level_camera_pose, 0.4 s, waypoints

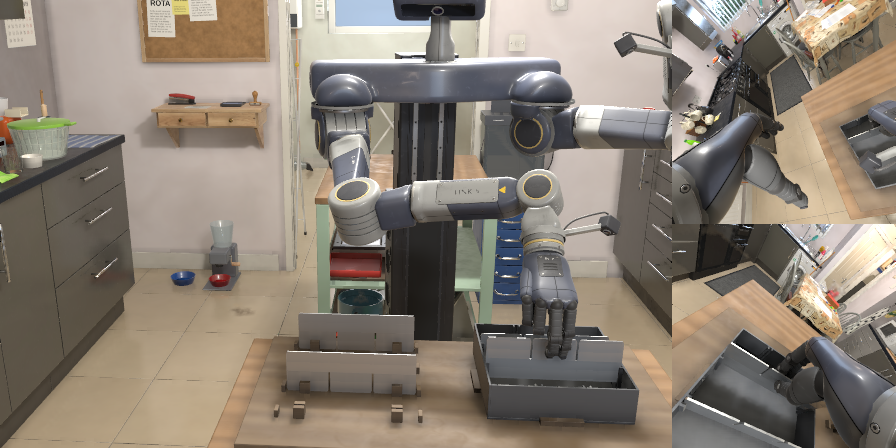R 319 481 940, -1 100 -9, -10 -9 -99, 0, tips 15 39 124, 24 51 126, 6 52 125, -10 43 56, -22 42 51. L 517 225 994, 0 100 0, -8 0 100, 96, tips 15 12 123, 21 -106 124, 4 -106 125, -13 -107 122, -28 -104 102. Camera 574, 0 29 96, 100 1 0
R580620485499600491490491401000t500500500i500500500m500500500r500500500l500500500 L629556499500600500492500600096t500500500i500500500m500500500r500500500l500500500

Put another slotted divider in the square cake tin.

R580626485499600491490491401000t502512496i498495498m500494497l501499501
